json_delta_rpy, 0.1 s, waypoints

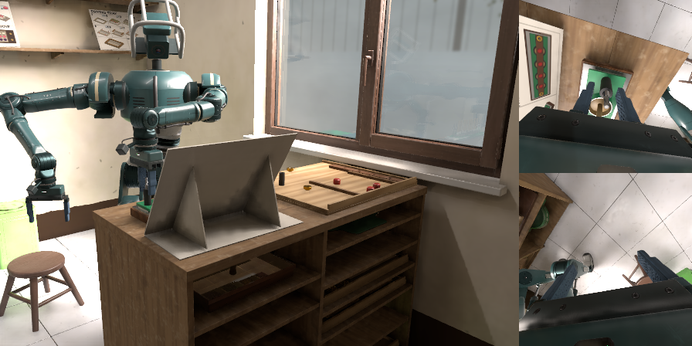R 281 -380 683, 0 0 -100, 0 -100 0, 110. L 592 3 875, 0 0 -100, -82 -58 0, 40. Base. Camera 1866 144 1244, -96 14 -25, 15 99 2

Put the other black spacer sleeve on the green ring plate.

{"right": {"position": {"x": -0.1, "y": -0.4, "z": 0.9}}, "left": {"position": {"x": -3.6, "y": 2.2, "z": 61.0}, "rotation": {"roll": 0.1, "pitch": 0.1, "yaw": 0.1}}, "base": {"forward": 0.3, "left": -0.4, "turn_left": 0.0}}
